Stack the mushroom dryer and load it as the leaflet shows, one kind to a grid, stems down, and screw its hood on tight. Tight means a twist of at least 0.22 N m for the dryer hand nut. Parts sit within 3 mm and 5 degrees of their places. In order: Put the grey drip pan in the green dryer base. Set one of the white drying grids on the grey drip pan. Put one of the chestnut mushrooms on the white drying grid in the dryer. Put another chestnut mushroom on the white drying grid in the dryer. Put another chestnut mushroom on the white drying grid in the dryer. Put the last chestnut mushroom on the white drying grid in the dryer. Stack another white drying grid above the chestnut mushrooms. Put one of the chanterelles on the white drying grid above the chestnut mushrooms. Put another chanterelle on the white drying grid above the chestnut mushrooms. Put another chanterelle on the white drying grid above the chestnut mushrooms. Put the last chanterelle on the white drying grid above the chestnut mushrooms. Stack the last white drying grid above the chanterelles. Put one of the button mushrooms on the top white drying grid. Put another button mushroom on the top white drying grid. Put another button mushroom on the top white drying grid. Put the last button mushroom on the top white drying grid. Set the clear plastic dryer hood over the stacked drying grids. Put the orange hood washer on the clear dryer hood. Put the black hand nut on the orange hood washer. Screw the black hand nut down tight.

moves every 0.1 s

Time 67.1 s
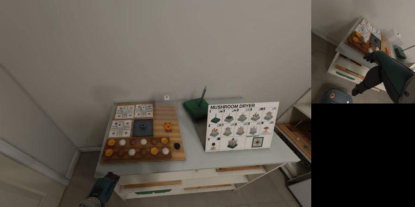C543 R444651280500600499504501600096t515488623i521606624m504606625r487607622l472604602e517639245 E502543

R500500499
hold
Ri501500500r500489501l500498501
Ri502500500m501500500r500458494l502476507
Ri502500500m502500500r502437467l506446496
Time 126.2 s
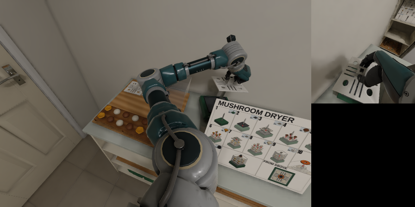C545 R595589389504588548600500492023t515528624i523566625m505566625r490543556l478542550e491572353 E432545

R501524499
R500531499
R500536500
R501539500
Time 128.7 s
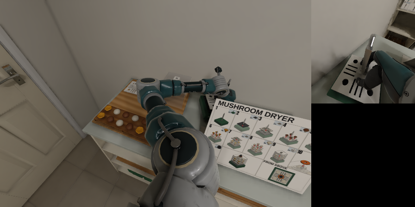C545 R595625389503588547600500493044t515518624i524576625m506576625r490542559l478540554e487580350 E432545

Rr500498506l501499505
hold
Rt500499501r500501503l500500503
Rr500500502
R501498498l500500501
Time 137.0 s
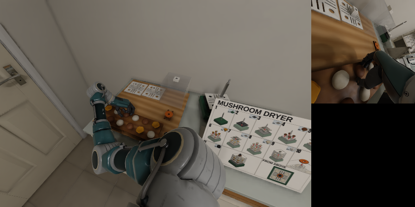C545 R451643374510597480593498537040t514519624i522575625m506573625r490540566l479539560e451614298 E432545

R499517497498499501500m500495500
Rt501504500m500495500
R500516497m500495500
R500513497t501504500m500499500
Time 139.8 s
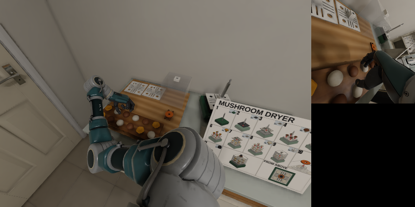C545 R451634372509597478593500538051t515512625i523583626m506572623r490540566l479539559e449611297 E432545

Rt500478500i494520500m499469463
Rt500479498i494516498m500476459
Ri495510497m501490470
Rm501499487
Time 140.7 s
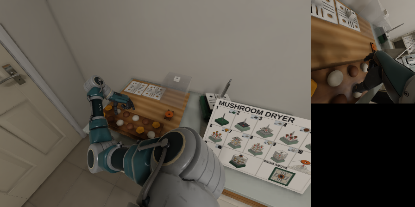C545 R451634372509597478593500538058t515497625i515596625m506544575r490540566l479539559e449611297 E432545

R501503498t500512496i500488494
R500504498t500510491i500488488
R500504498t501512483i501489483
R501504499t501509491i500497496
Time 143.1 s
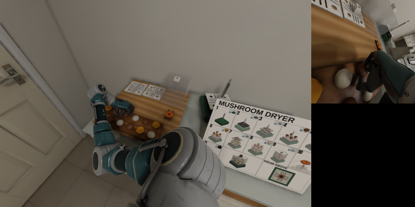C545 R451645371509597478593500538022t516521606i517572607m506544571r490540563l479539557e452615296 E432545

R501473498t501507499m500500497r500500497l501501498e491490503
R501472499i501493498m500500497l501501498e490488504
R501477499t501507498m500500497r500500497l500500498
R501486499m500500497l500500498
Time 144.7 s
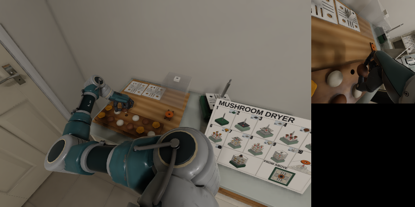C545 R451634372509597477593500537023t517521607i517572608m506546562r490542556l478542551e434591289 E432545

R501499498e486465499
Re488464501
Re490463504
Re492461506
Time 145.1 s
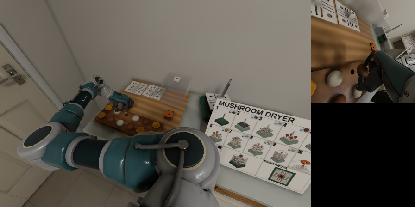C545 R451634372509597477593500537022t517521607i517572608m506546562r490542556l478542551e428576289 E432545

Re495464508
Re498476507
hold
hold
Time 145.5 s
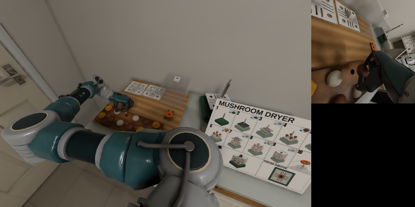C545 R451634372509597477593500537022t517521607i517572608m506546562r490542556l478542551e427566291 E432545

hold
R508498498500501500500t500506498i500494498r500501499e500492504
R518496498500503500500t500505498e501485509
R533492498500507500500i501495499e502474515
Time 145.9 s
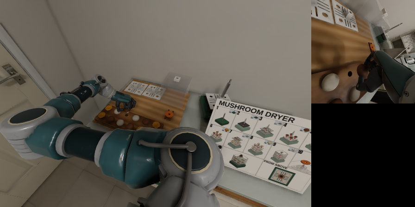C545 R454634371509597477593500536023t517521607i517572608m506546562r490543556l478542551e427562292 E432545

R546490498500510500500t500504499m500499501r500500501
R554490496500511500500i501496499
R557488496500512500500m500499502l501499501
R558489495500512500500r500499501
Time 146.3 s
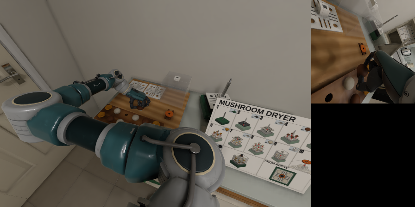C545 R477628371504597476598500519022t517521607i517572608m506544564r490543557l478541552e428555298 E432545

R558488496500512500500t500503499i500496499e515466534
R558488496500512499500m500500501l500500501e518464537
R557488497500512500500r500500501
R559490496500512499500m500500501
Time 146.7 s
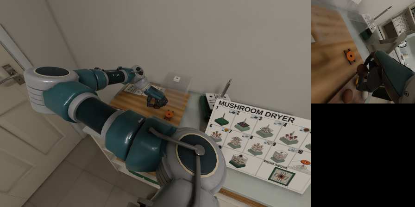C545 R500624370500597475600500502022t517521607i517572608m506544565r490542558l478541553e434546311 E432545

R557488496500512500500e522496535
R558488496500512500500e525496536
R558488496501512500500e528495536
R558489496501512499500e530499535
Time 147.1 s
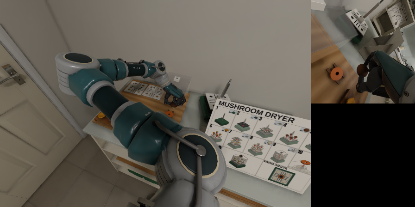C545 R521621369497597476599500487022t517521607i517572608m506544566r490542558l478541553e444544325 E432545

R557489496500512499500e535499536
R557489497500512499500e539501536
R557490498500512500500e542503535
R557494500500512500500e545504533
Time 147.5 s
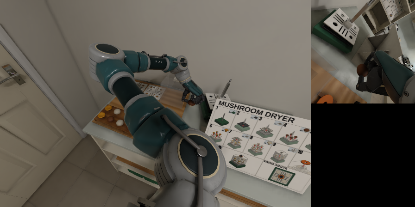C545 R546616368492597477595500468022t517521607i517572608m506544566r490542558l478541553e458544339 E432545

R556498504500512500500
R555502508500512499500
R554505512501512499500
R552509514501511500500e559516522
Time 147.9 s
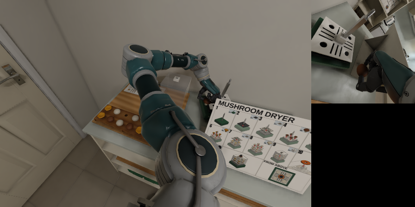C545 R568617372489597478588500453022t517521607i517572608m506544566r490542558l478541553e479548350 E432545

R548511515501510500500e560512517
R536510512500508500500
R523506508500505500500
R510502503501502499500
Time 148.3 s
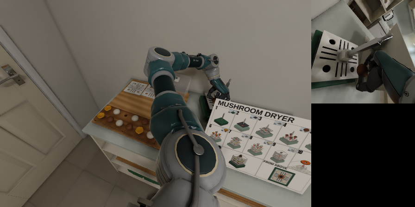C545 R581621377486597479583500444022t517521607i517572608m506544566r490542558l478541553e497552355 E432545

hold
R499499498
hold
R501500499
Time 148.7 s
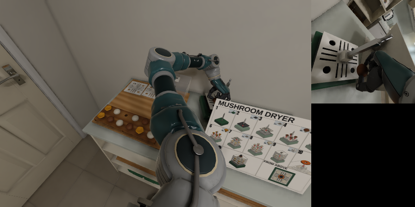C545 R582621377487597480583499444022t517521607i517572608m506544566r490542558l478541553e498553355 E432545

R501504500
R502508500
R503512500
R503514501
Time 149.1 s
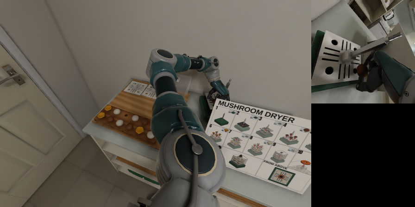C545 R582625378487597480583500444022t517521607i517572608m506544566r490542558l478541553e500554356 E432545

R502514500
R501512499
R500509498
R499507498
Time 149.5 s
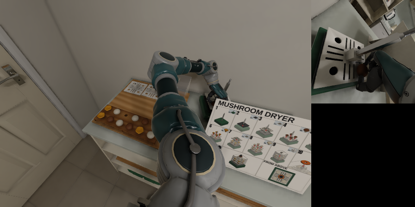C545 R583630378487597480583500444022t517521607i517572608m506544566r490542558l478541553e501556356 E432545

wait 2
R500499499
hold
Rt500502499i501497499
Rt500501500i500499500
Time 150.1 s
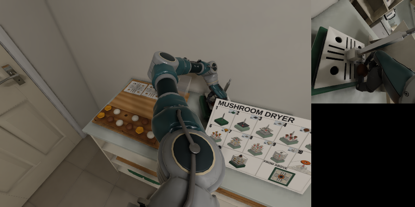C545 R583630378487597480583500444022t517521607i517572608m506544566r490542558l478541553e501557356 E432545

Rt500499500i500501500
Rt500498500
Rt500498500i500502500
Rt499495501i499506500m500500503r500500502l500500502
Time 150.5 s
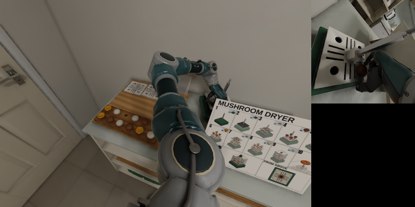C545 R583630378487597480583500444024t517520607i517573608m506544566r490542558l478541553e501557356 E432545

Rt499496500m500499505l501498503
Rm500500506l500499502
Rm500500505r500500502l500500502
Ri500500499l500500502
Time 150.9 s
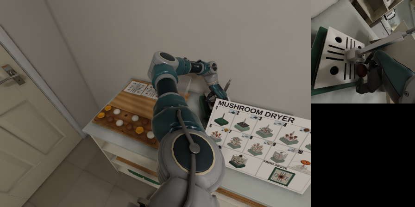C545 R583630378487597480583500444030t516516607i516578608m506544572r490542561l478540556e501557356 E432545

R500498498m500500502r500500502
R500492498r500500502l500500502
R498484498
R489478494500497500500r500500502e488489499
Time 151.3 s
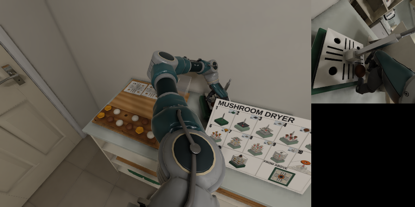C545 R582627378487597480583500444030t516516607i516578607m506544574r490542563l478540558e500556356 E432545

R478476490500494501500l501500501
R464479485500490501500r500499501
R455484482500487500500
R450490482500486500500r500499501l500499501e443485480
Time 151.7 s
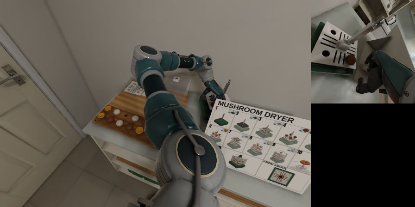C545 R570620373489597479589500455030t516516607i516578607m506544574r490541565l479540559e483549352 E432545

R449494483499486500500e448486477
R450499485499486500500r500499501e451489474
R450502487499486500500e454493472
R449507489500486500500e457496470
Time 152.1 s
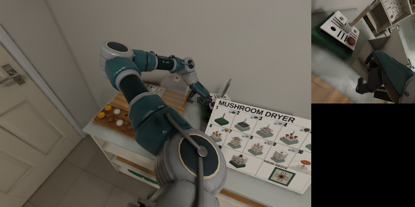C545 R549618368494597476597500474030t516516607i516578607m506544574r490540566l479539560e462543341 E432545

R448511490500486500500e461499469
R448513491500486500500e463501467
R448514492500486501500e466503466
R449514493500486501500e469503465
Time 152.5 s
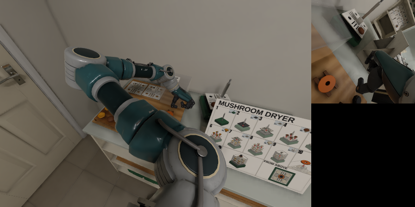C545 R531623365498597476600499491030t516516607i516578607m506544574r490540566l479539560e446543327 E432545

R449514493500486500500e471503463
R448514492500486500500
R448514492500486501500
R448514492500486501500e480504463
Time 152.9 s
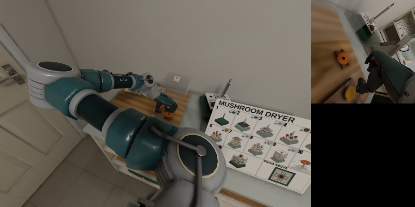C545 R507629362503597476599500514030t516516607i516578607m506544574r490540566l479539560e434544311 E432545

R449514492500486500500e487495470
R451514493500486500500e492486476
R455512494500488501500e497483484
R466509495500491501500e500486492
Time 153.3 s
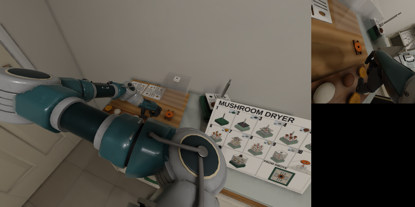C545 R489635360508597477595500531030t516516607i516578607m506544574r490540566l479539560e430541300 E432545

R478505497500494501500e501490497
R490502498500497500500e501495500
hold
hold
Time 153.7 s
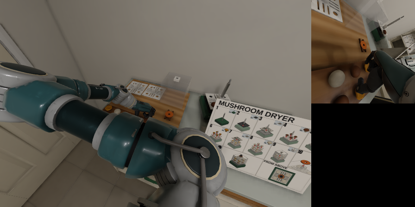C545 R481637359509597477593500537030t516516607i516578607m506544574r490540566l479539560e430538298 E432545

hold
hold
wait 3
R501504499
R501510498e502503508
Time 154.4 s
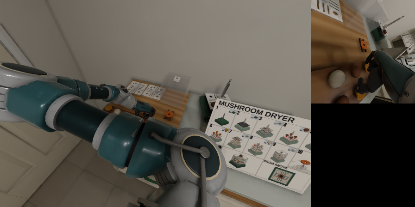C545 R481638359509597477593500537030t516516607i516578607m506544574r490540566l479539560e430538299 E432545

R501517498e503503511
R500519499501499501500t500502499i500497500e504505513
R500518498t501505499i501495500e503507511
R499513498e502506508
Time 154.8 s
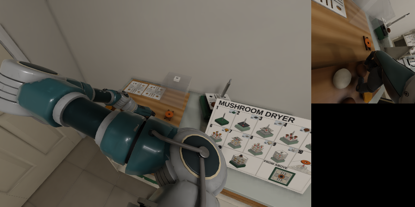C545 R481645358509597477593500538027t516518606i516576607m506544574r490540566l479539560e432539303 E432545

R500507498t501504500i501495500e501504505
Rt500503500i500495500e501501503
Rt500499500i500499500
R500499499t499502499i500498499m500500498r500500498l500500498
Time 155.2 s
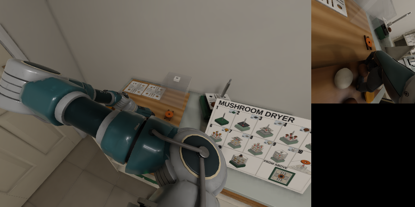C545 R481647358509597478593500538024t517520606i517572607m506544574r490540566l479539560e432540304 E432545

R500496499t500505499i501496499m500500497r500500497l501500497
R500491499m500500497
R501481498t501506499i501493499m500500497r500500497l501501497e503483498
R501473498m500500497r500500497e506475499
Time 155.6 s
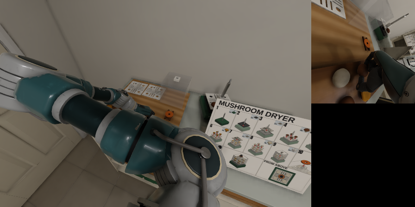C545 R481642358509597478593501538022t516521606i517572608m506544570r491540562l479539556e433537303 E432545

R501472498t501507499m500500497l500500498e507475499
R501478499i501493498m500500497r500500497l500500498e506481499
R501487499m500500497l500500498e504489500
Re502497502
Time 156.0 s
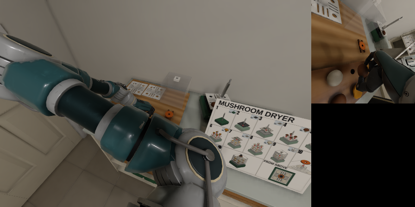C545 R481634358509597478593501538022t517521607i517571608m506544566r491540559l479540553e435528302 E432545

Rm500500497r499501498l500501498
hold
hold
Rm500501499r500501499l500501499e494512495
Re487522486
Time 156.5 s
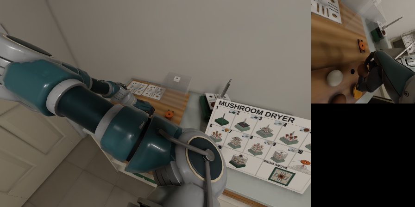C545 R481634358509597478593501538022t517521607i517571608m506544563r490541557l478541552e434529301 E432545

Re484530481
Rr500502499e485532480
Re487535481
R501499499500501500500e489537483
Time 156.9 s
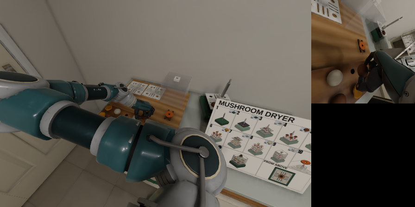C545 R481634358509597478592500538022t517521607i517571608m506545563r490543556l478541551e428541293 E432545

Re491540483
Re493543483
R500500498
hold
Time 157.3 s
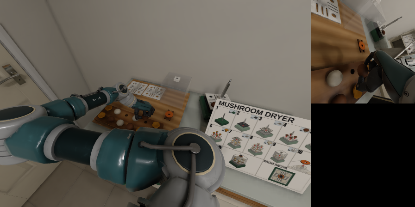C545 R481635358509597477593500537022t517521607i517571608m506545563r490543556l478541551e425556287 E432545

R500499499
hold
hold
hold
R508498500
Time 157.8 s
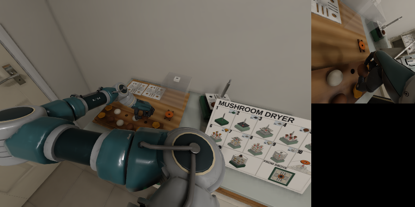C545 R481634358509597477593500537022t517521607i517571608m506545563r490543556l478541551e425556287 E432545

R518497501t500506498i500495499
R534494502500499500500t500505498e505487521
R546493503i500496498e510473534
R554491504500499500500t500504498i501496498m500500501r500500501
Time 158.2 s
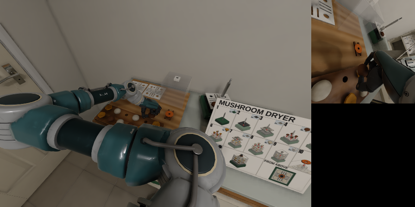C545 R493632360509597477592500538022t517521607i517572608m506545563r490543556l478541551e428549295 E432545

R556490505t500504499l500500501
R557491504501499500500r500499501
R557490504501499500500t500503499m500500501e525481545
R558490504i500496499r500499501e532478548
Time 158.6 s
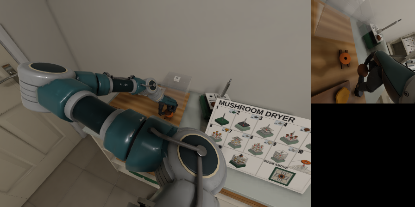C545 R513629362509597478592501539022t517521607i517572608m506545564r490542557l478541552e435542312 E432545

R558490505500499500500m500499501l501499501e537477547
R558491505m500499501e542478545
R557490505501499499500e547478541
R557490505501499499500m500500501
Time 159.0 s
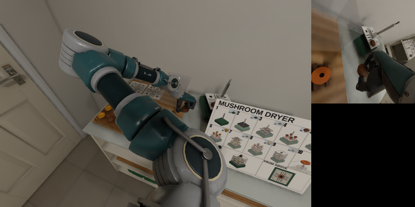C545 R536626364509597477592501540022t517521607i517572608m506544565r490542558l479540553e453532330 E432545

R557490504
R557490504500499500500
R557491505
R557491505501499500500e559486520
